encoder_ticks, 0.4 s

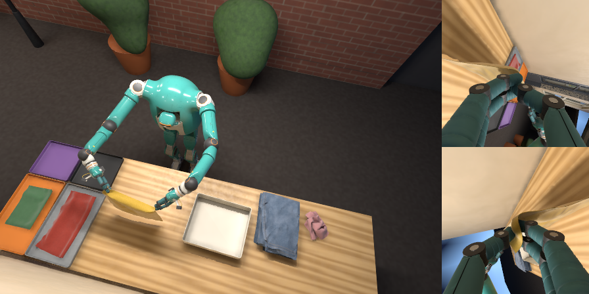R joints 72 32 -9 56 -102 64 -39, 730 -135 1151, 59 72 -37, -23 -29 -93, 0, tips 0 -6 146, 12 4 147, -12 1 146. L joints 87 44 -47 42 -67 55 -46, 749 165 1153, 57 -68 -47, 31 -35 88, 0, tips 0 -1 143, 12 2 144, -12 -1 145. Torso joints 486. Base. Camera 1026 516 2483, -48 -7 -87, -23 97 5
2870,2417,1946,2690,890,2775,1606,0,0,-6,146,12,4,147,-12,1,146,3037,2552,1508,2521,1282,2677,1530,0,0,-1,143,12,2,144,-12,-1,145,486,0,0,2048

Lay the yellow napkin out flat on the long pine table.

2810,2412,1948,2726,887,2758,1592,0,0,21,129,12,-17,135,-12,-19,135,2976,2564,1505,2583,1272,2629,1525,0,0,-20,130,12,17,136,-12,16,135,486,0,0,2048
